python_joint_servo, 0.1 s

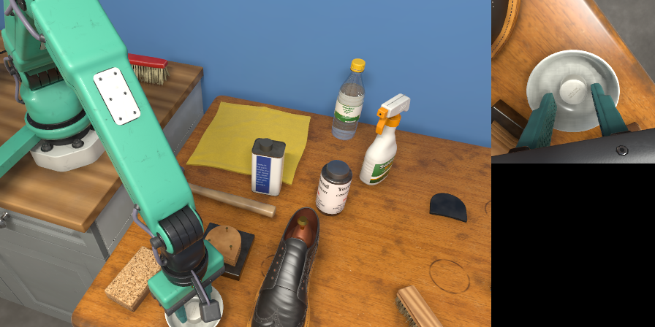R joints 32 44 97 39 -3, 419 -259 845, 0 0 -100, -48 -88 0, 41. Camera 604 -533 1498, -23 67 -70, 95 32 0
arm.servo_j([0.554, 0.774, 1.696, 0.673, -0.051])
arm.gripper.move(0.041)

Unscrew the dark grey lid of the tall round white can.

arm.servo_j([0.553, 0.720, 1.700, 0.723, -0.050])
